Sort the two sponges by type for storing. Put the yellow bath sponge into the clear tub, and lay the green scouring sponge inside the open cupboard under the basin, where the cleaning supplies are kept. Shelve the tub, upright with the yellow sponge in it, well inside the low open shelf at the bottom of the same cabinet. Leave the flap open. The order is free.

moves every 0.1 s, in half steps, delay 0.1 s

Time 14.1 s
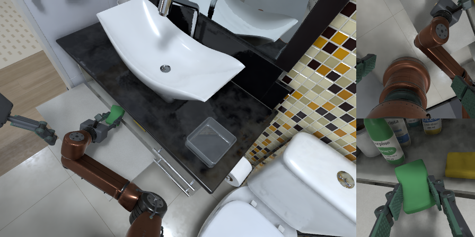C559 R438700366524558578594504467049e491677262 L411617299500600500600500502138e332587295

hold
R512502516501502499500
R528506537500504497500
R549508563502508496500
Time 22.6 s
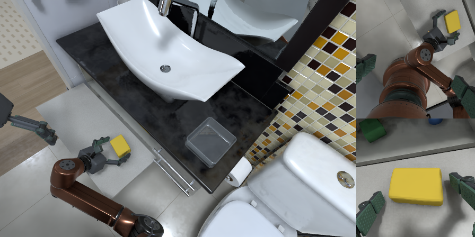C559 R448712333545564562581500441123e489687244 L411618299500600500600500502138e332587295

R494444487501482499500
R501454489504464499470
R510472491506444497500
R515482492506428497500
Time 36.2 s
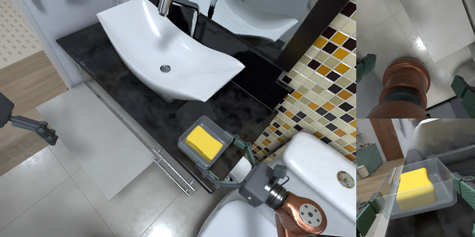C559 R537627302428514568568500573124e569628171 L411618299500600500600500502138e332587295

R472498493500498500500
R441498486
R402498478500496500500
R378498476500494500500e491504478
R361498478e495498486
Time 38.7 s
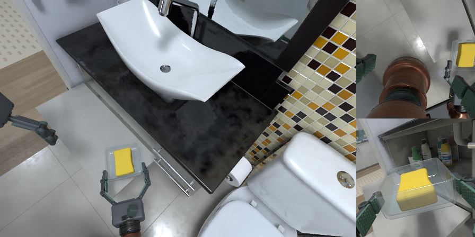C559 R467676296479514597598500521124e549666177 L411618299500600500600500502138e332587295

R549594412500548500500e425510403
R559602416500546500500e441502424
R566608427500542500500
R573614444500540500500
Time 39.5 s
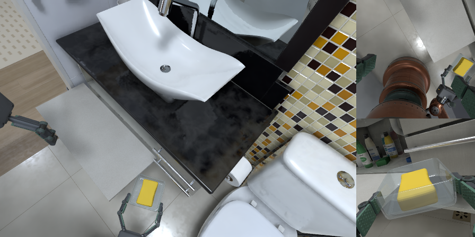C559 R487710275527513595596500473124e529671156 L411618299500600500600500502138e332587295

R539620549499526501500
R526600552497520500500
R518576546497514500500
R510544529497508500500
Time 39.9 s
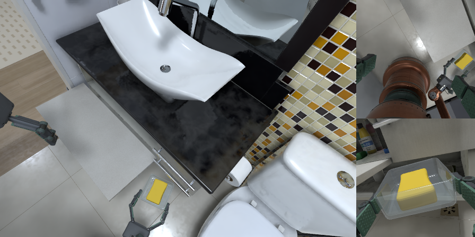C559 R494730281541512590591500458124e519681164 L411618299500600500600500502138e332587295

R505520514
R501506504499502501500
R500500500
hold
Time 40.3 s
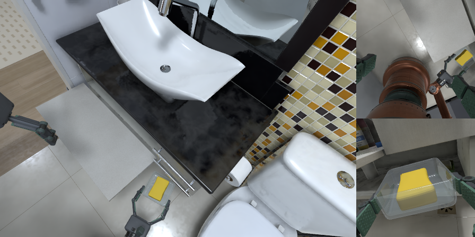C559 R495736285544514589589500455124e515684168 L411618299500600500600500502138e332587295

hold
R499512520500504500500
R498528545501508499500
R498546581501512499500
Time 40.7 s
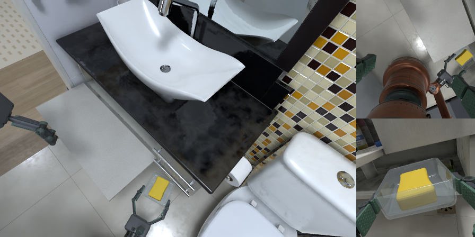C559 R495736286545514588589500454124e515684169 L411618299500600500600500502138e332587295

R500556600500516500500
R507556618499516501500
R518550624499516501500
R531536629499514501500
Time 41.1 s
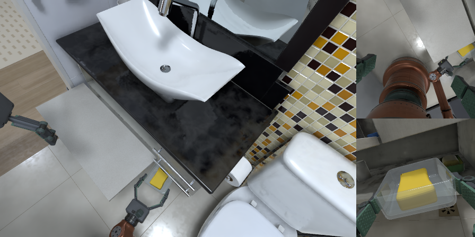C559 R495744300552513585585500448124e506692183 L411618299500600500600500502138e332587295

R543524631499512501500
R556514627
R565508619499504501500
R566504602
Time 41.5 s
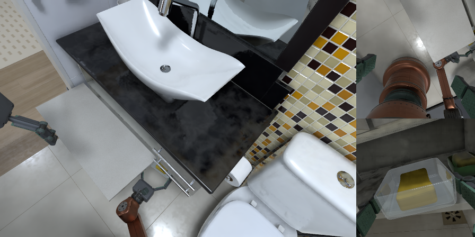C559 R503750323558513580581500441124e500695203 L411618299500600500600500502138e332587295

R560504584
R547512560
R531518540499500501514
R516518521
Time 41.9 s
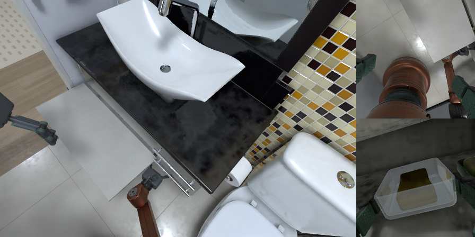C559 R512751337558513580581500441124e502694217 L411618299500600500600500502138e332587295

hold
R501506501
R500502500
hold
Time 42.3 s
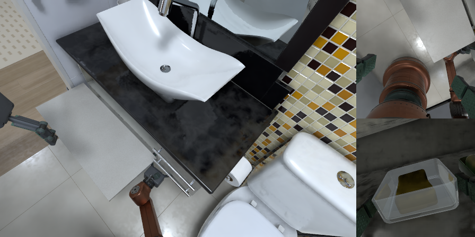C559 R514753339558514580581500441138e502693220 L411618299500600500600500502138e332587295

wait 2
R488498484
R475496466
R456494440
R444492421
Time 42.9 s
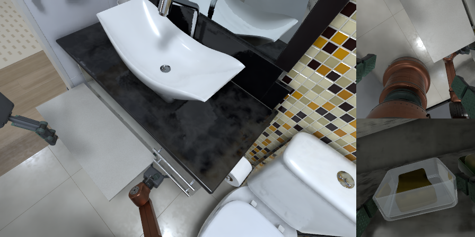C559 R512753337558514580581500441138e501694219 L411618299500600500600500502138e332587295

R438490408501500499500
R437488401
R441486400
R444486405
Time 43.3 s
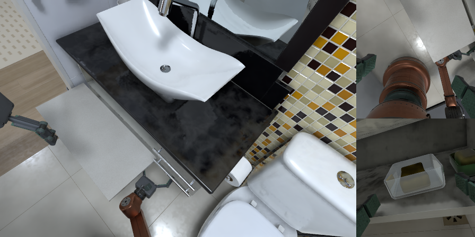C559 R504752325558514580581500441138e500695206 L411618299500600500600500502138e332587295

R454488420
R465490440
R480494464
hold
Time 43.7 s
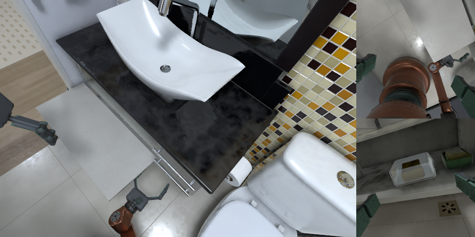C559 R495750309558514580581500441138e498695195 L411618299500600500600500502138e332587295

hold
hold
hold
hold
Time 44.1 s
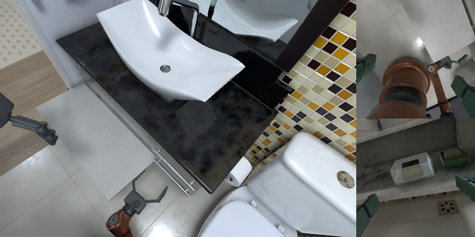C559 R494750307558514580581500441138e497695193 L411618299500600500600500502138e332587295

hold
hold
hold
hold
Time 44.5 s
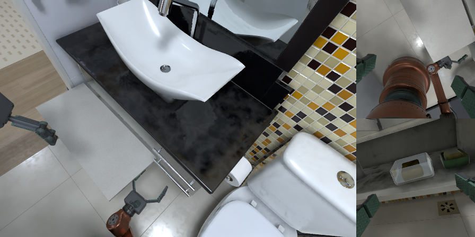C559 R494750307558513580581500441138e497695193 L411618299500600500600500502138e332587295

hold
hold
hold
hold
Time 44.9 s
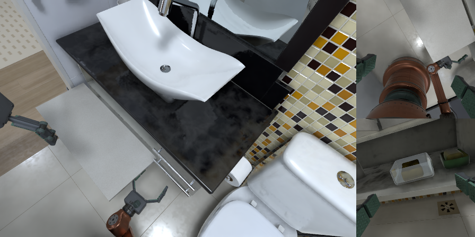C559 R494750307558513580581500441138e497695193 L411618299500600500600500502138e332587295

done
